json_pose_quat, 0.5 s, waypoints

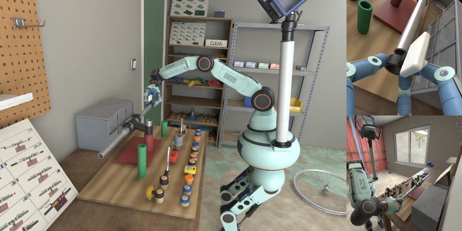R 611 59 1030, -3 85 -52, 100 5 1, 20, tips 0 -34 147, 8 6 143, -8 5 143. Base. Camera 249 1255 1410, 16 -93 -34, -98 -19 5
{"arm": {"position": [0.611, 0.059, 1.030], "rotation": [0.349, -0.600, -0.634, -0.342], "gripper": 0.020, "thumb": [0.000, -0.034, 0.147], "index": [0.008, 0.006, 0.143], "middle": [-0.008, 0.005, 0.143]}, "base": [0.000, 0.000, 0.000]}

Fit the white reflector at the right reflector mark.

{"arm": {"position": [0.610, 0.067, 1.029], "rotation": [0.360, -0.587, -0.637, -0.345], "gripper": 0.004, "thumb": [0.000, -0.011, 0.138], "index": [0.001, -0.010, 0.134], "middle": [-0.003, -0.008, 0.138]}}
